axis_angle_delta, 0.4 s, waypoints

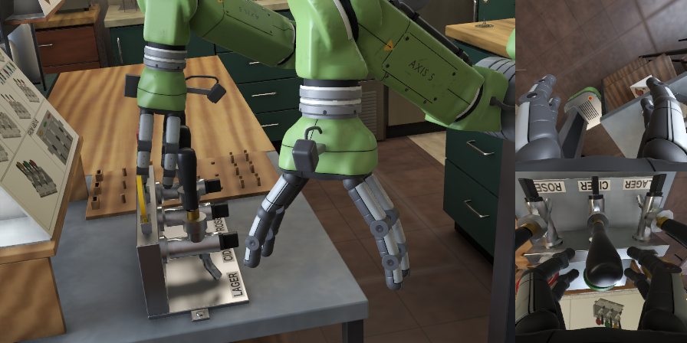R 589 24 164, 23 7 -97, 0 100 7, 75, tips 19 -45 147, 18 46 147, -18 45 147, -18 -45 147. L 422 360 168, 11 16 -98, 84 -54 0, 126, tips 18 74 147, 18 -74 147, -18 -74 147, -18 74 147. Base. Camera 565 905 501, -13 -92 -38, -98 17 -7

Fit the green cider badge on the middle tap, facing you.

right position: 0.0 0.0 1.5; gripper: 7.5; thumb: 0.0 0.0 0.0; index: 0.0 0.0 0.0; middle: 0.0 0.1 0.0; ring: 0.0 -0.1 0.0
left position: 0.0 0.0 0.0
base: 0.0 0.0 0.0
